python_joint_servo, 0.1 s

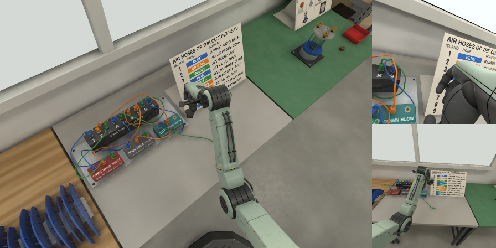R joints 13 41 90 2 -93 16, 779 -128 169, 6 18 -98, 91 -42 -2, 31, tips 22 21 131, 21 91 132, 8 52 89, -13 48 80. Torso joints 614. Base. Camera 384 187 948, 36 -30 -88, -52 -85 7
arm.servo_j([0.234, 0.721, 1.563, 0.032, -1.631, 0.272])
arm.gripper.move(0.031)
arm.move_thumb(0.022, 0.021, 0.131)
arm.move_index(0.021, 0.091, 0.132)
arm.move_middle(0.008, 0.052, 0.089)
arm.move_ring(-0.013, 0.048, 0.080)
torso.move(0.614)
base.move(0.000, 0.000, 0.000)

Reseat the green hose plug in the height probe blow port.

arm.servo_j([0.225, 0.681, 1.637, -0.062, -1.658, 0.136])
arm.move_index(0.021, 0.091, 0.133)
arm.move_middle(0.008, 0.053, 0.089)
